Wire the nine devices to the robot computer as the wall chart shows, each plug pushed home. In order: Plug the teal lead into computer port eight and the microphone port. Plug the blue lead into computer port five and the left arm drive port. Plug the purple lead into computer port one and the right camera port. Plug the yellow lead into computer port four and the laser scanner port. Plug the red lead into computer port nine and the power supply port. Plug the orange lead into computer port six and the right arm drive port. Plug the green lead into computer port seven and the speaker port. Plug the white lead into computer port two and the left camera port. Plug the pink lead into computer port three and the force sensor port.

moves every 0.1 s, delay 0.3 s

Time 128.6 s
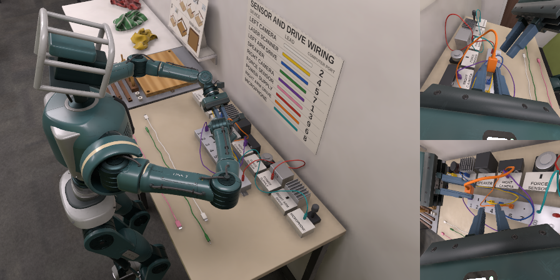C545 R512746511518575564558545432022e508699401 L516751522539550422411500455016e422712577

R499497501501505502500
hold
L500500500
hold
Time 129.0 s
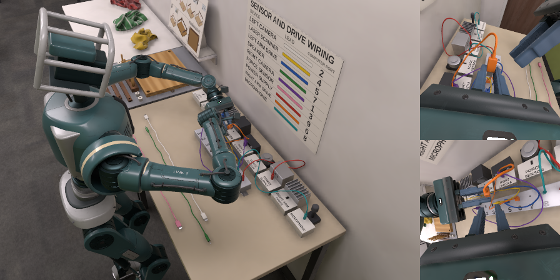C545 R510741512525575561539550423022e508698404 L518750518539550423411500455016e424712576

hold
R504501502501500501500
R509502505
R514503508502500501500
R516504510503500501500
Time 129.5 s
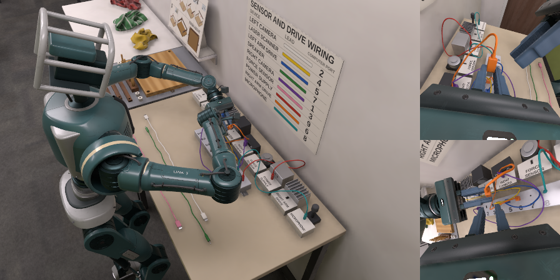C545 R511742513525575562538551423022e508699404 L518751518539550423411500455016e424712576

R515506510503500501500
R511506509502500500500
R505505507
R502504505
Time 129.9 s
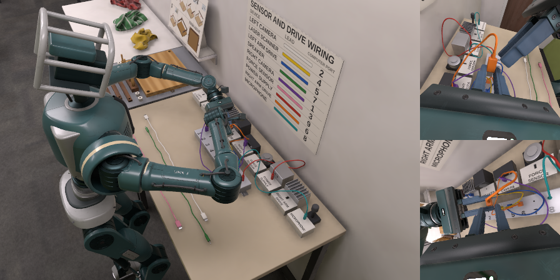C545 R517743516524573564537554425022e508701405 L518751518539550423411500455016e424712576

R501503502
hold
hold
R500499500500500500478
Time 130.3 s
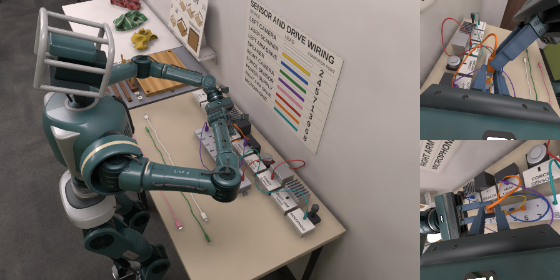C545 R518745518524572565538554425022e508702407 L518751518539550423411500455016e424712576

hold
hold
hold
hold
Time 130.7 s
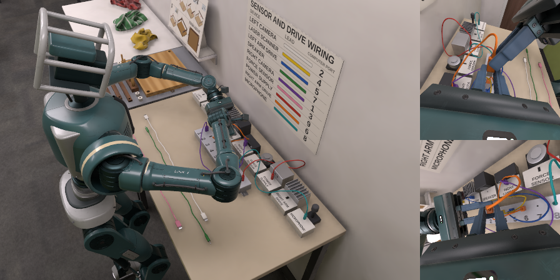C545 R519745518524573565538554425013e508702407 L518750518539550423411500455016e424712576

hold
L500500500500500500510
L500500500500500500509
hold
hold
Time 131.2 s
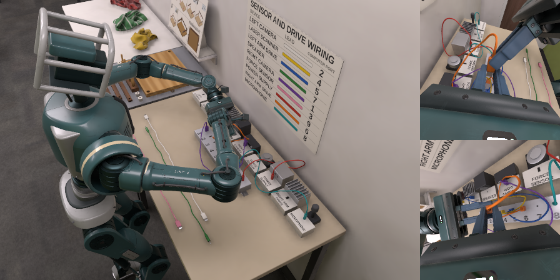C545 R518745518524572565538554425012e508702407 L518750518539550423411500455026e424712576

R501499498 L498498503
R502495496 L495494509
R508492489499500499500e500491491 L487492517504500501500
R516493479497500498500e499489483 L474494524509501504500
R525497469494500498500e498488479 L460500527517501508500
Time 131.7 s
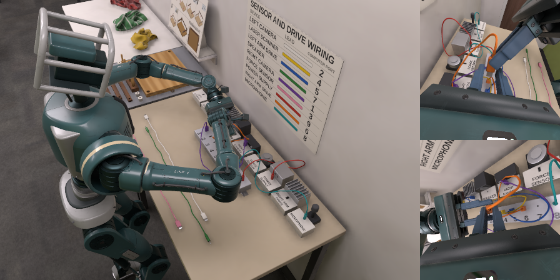C545 R519744517524572565538555425012e508702406 L517750520539550423411500455025e423711577

R533503461491500497500 L449509525525500513500
R537507457490500496500 L443515522530500515500
R539509455490500495500 L440517521533500516500e482457509
R539509456490500495500 L439517522533500516500e487459504
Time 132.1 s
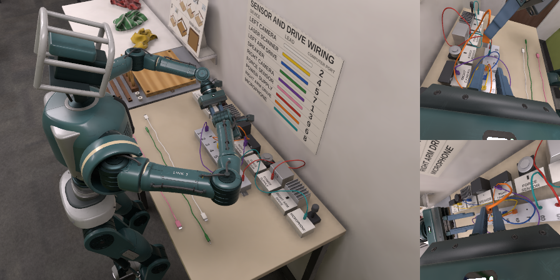C545 R526742508526575560539549422012e507697398 L506749528534565432410501456025e413700584

R539508457489500495500 L438517523533500517500
R539508457489500495500 L439518524533500517494
R539508457490500495500e496494487 L440519523534500517500
R539509456490500496500 L441520523534500517500
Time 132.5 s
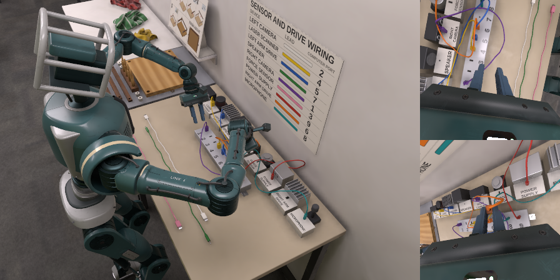C545 R543746490532581549542535416012e505696390 L481756537516594469411501455025e407684587

R539509457490500495500 L441520522533501517500
R534517461490500495500 L442521522533501517500e527507489
R529529467490501495500 L443523521533500517500e534518485
R522539476491501496500 L449527518533500516500
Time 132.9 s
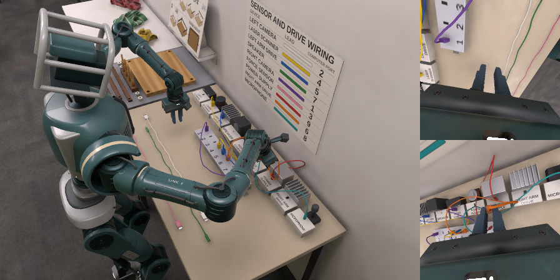C545 R561750470538585536544517412012e504695385 L453765547490597520411500455019e411679584

R515545486492500497500 L458534516533500516500
R510541492495500497500 L468535512530501515500
R506533498 L478531508524501512500
R503520500 L488521504515500507500
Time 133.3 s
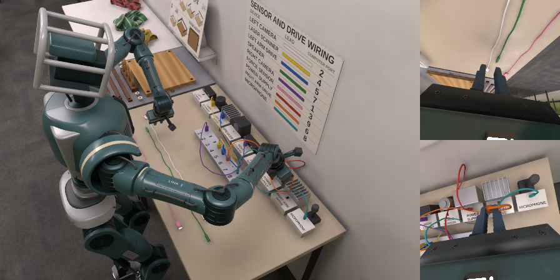C545 R570762460543587525544504410012e504699387 L433774554472578556411500455019e427689576

L495510501506500503500
hold
hold
L500500500500500500500
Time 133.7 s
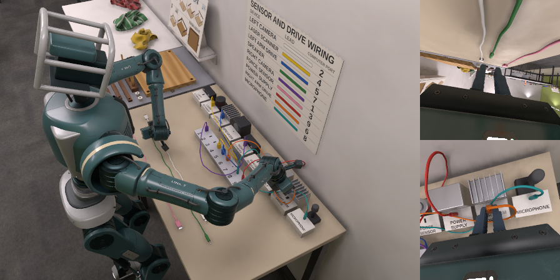C545 R573774459545587523544501410012e504704389 L425786558462553576411500455019e436703567

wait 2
R500505499500500499500
R500510499501499498500
R502512500501499498500
R503509502501500499500
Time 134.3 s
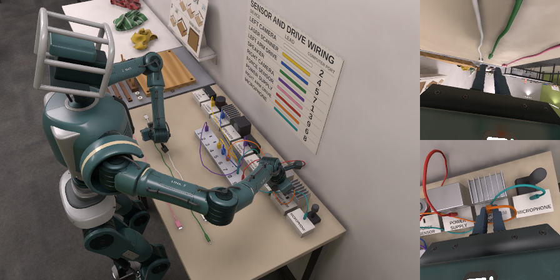C545 R573774459545586523544501410012e504704389 L425786557462553576410500455019e436703567

R504505503
R504503503
R503504502
R501505501
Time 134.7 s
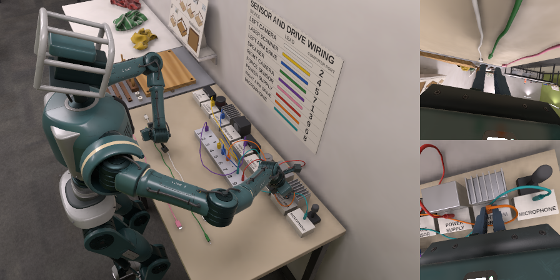C545 R574778459546585524545501410012e504706390 L425786557462553576410500456019e436703567

R502505500
R502505501
R500508500
R498512499e500501501
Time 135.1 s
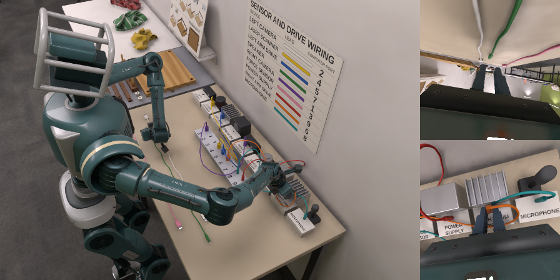C545 R575780459546586524545501410012e505707392 L425785557462553576410500456019e436703567

R497517499
R497518499
R499518500
R501513501
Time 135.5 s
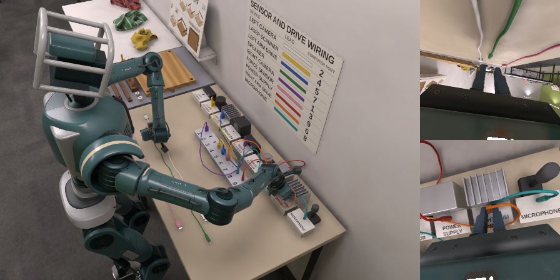C545 R575781459548585524544501410012e505707392 L425785557462553576410500455019e436703567

R501509501
R500505500
R500504500
hold
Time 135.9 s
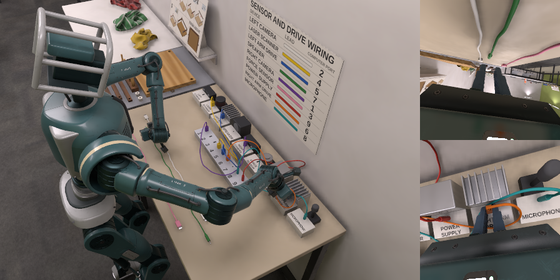C545 R575782459547585524544501410012e505708392 L425786557462553576410500456019e436703567

hold
hold
R501501500500500500500
hold
hold
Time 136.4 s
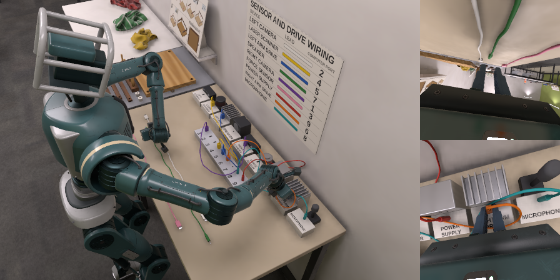C545 R575782459547585524544501410012e505708392 L425785557462553576410500455019e436703567

hold
R500500500
hold
hold
hold
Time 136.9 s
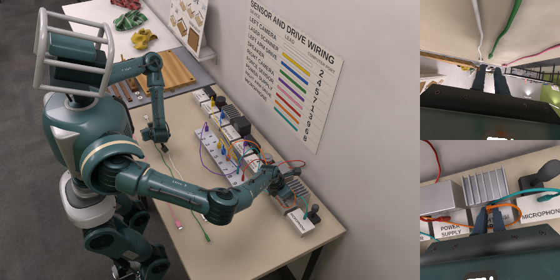C545 R575782459547585524544501410012e504708392 L425786557462553576410500455019e436703567

R500500500500500500510
R500500500500500500509
hold
hold
R499499499
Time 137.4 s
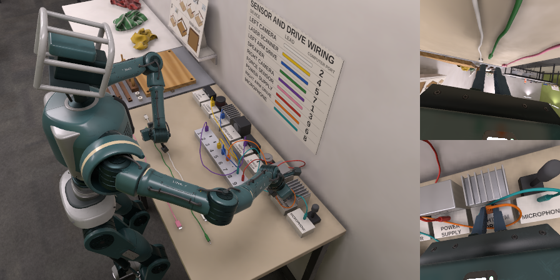C545 R575782459547585524544501410022e504708392 L425785557462553576410500455019e436703567

R493492496499500501500
R487482493
R480468490
R475459487
R473452487497497501500
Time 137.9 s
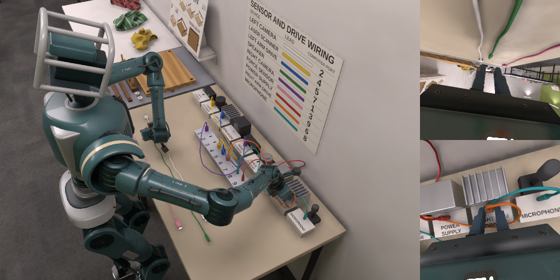C545 R573780458546585524544500410021e504705388 L425786558462553576410500455019e436703567

R471454488492493503500
R462468488483487506500e496478489
R452483485476482509500e500481497 L500500500
R446493482471479511500e501486503
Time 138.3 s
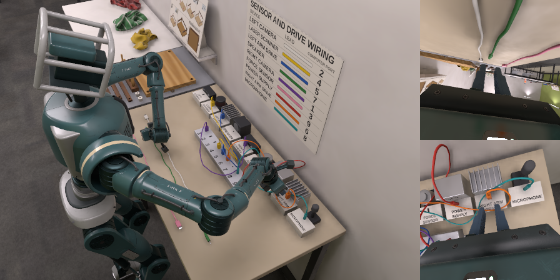C545 R561761453544587521548497412021e500698377 L425785557462553576410500455019e436703567

R445498481470478511497e503490506
R445502481470478511500e506491511 Le500501500
R446505481470478511500e508494517
R447511481470478511500e510498523
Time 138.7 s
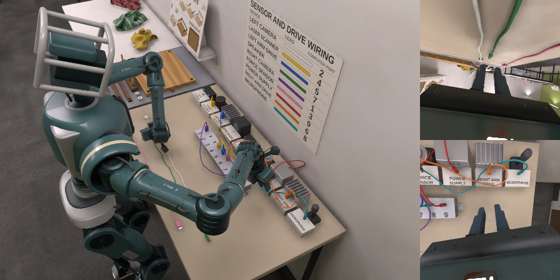C545 R543756447532595501568478431020e500691377 L425785557462553576410500455019e436703567

R449517482470477511500
R452521482470477511500
R453522483470478510500
R455524484470478510500
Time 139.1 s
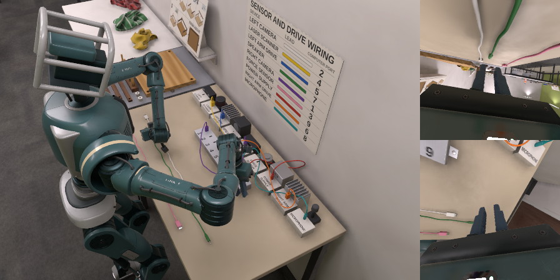C545 R518761438523591466590467473018e503690384 L425786557462553576410500455019e436703567

R459526486470478510500e510517556
R466533487470478511500e506520563
R476536490472480509500e500528559
R483533493478484508500
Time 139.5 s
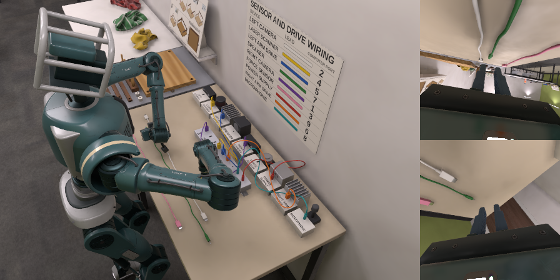C545 R502770432526576441596475511018e508697403 L425785557462553576410500455019e436703567

R489524496485488506500
R494513498492493503500
hold
hold
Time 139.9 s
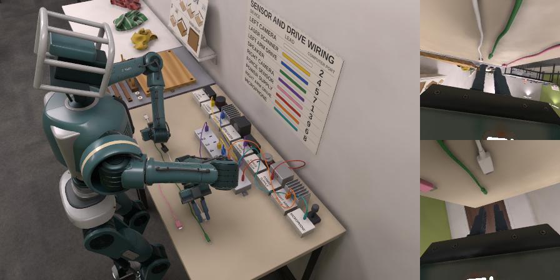C545 R492783428536555425591496541018e507708422 L425785557462553576410500455019e436703567

R501501499 L499500501
R504503493500501501500 L497503508
R507506486500502501500 L493506516
R509511481 L490510522
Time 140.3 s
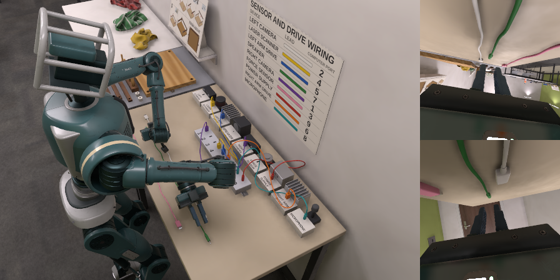C545 R491786428539552424589500545018e506710424 L425785558462553576410500456019e436703567

R510515480501501500500 L489513523500501500500e484507514
R507516486 L492515517e484513512
R503514493 L496515509e490514506
R501512498 L499513504
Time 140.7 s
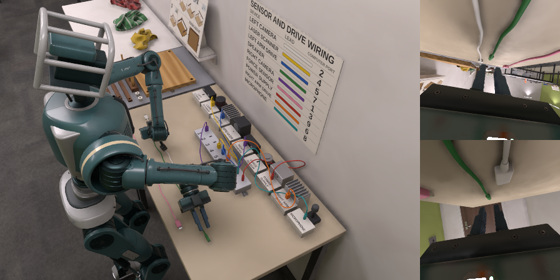C545 R494789422537553423590500544018e507710418 L422789564462553576410500456019e432704572

R500509499 L499509502
L500504500
R500503499 L500503500
hold
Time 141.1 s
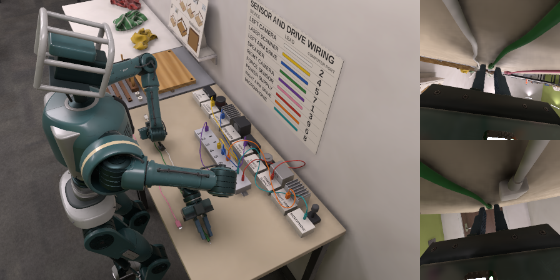C545 R496794419537553423590500543018e506713417 L421794568463553576410500456019e429708573

R500503499501500501482 L500503500499500500481
hold
R499503499
hold
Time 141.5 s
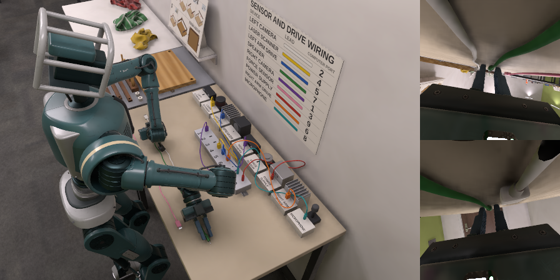C545 R496794419537552423590500543018e506713417 L421794568463552577410500456019e429708573

R497503498500501502500
hold
hold
hold
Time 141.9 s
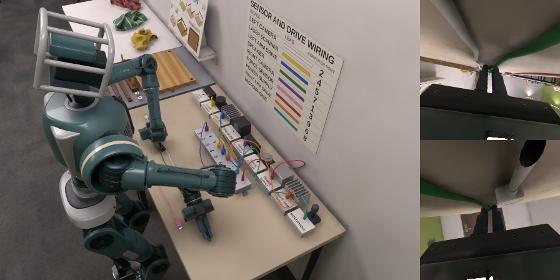C545 R496794419537553424590499543010e506713417 L421794568463552577410500456010e429708573

R499492500 L500492499499500499500
R500479502502501501500 L502479499499499498500
R506461508506504498500 L509461500498496494500
R509450513510508496500e506459481 L515449500496492490500
R513445517514512495500e504453474 L521443502495488486500
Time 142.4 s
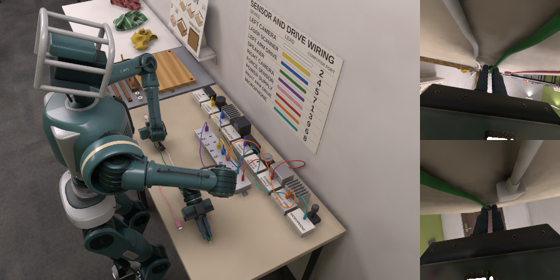C545 R496791420536554424590500543010e507710416 L421791568463553576410501456010e428705574

R516443520517514494500 L526442503494486482500
R519444522519515493500 L531443504494485481500e467456514
R524445524519515493500 L535445505494484480500e469461510
R531452527519515493500e492461483 L542452510494484481500e476471505
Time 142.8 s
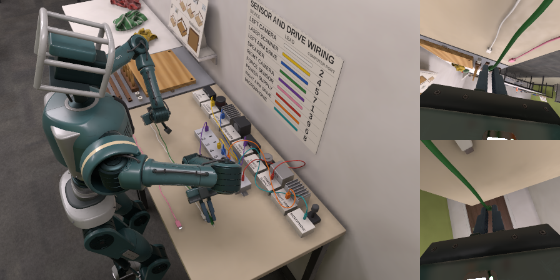C545 R501769426529566431595487528010e508692405 L429768568464566566419514443010e418686582

R539460531519514493500e493467492 L549459514493485481500e483481502
R547470535517513494500e496480500 L556469519494487482500e495489499
R552478536516512495500e500492507 L560478521495488483500e507494495
R554484538516511494500e502498514 L564484522495489484500e516498493
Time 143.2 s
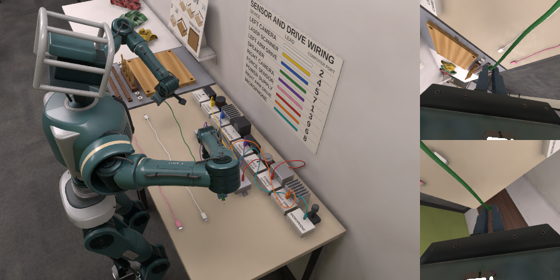C545 R513748438523581446596473502010e505677397 L446748572472581552440527425010e407674585

R552488540517512493500e503501518 L564488519495488484500e520502491
R543495546520514492500e504504521 L565495510494486480500e523506490
R532503552523517491500e505512520 L565503498492483476500e525510489
R511514555526519490500 L560514481491481473500
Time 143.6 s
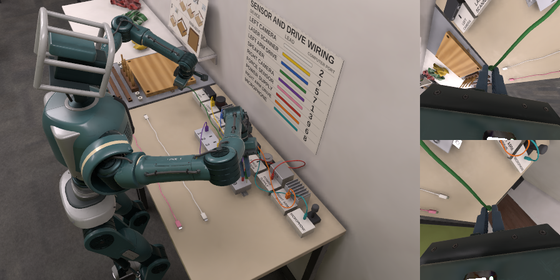C545 R537739455522591465591468474010e506675402 L475739581485591540465533412010e413672582

R491524556528521489500 L553523467491479471500
R476529555530521488500 L546529457491478470500
R469533554530521489500 L542532453490479469500e514521495
R467536548528520490500 L541537456490480471500e516522492
